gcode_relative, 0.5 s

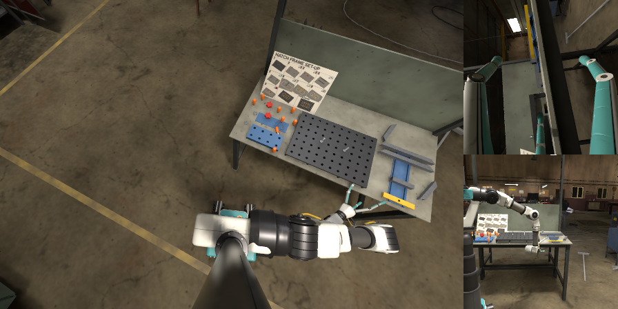R 285 -789 827, 62 -78 -5, 46 41 -78, 175, tips 0 -96 200, 84 48 199, -84 48 200. Base. Camera 30 -7 1961, 36 4 -93, 11 -99 -1

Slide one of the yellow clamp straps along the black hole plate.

G91 G1 X12.0 Y-3.1 Z0.4
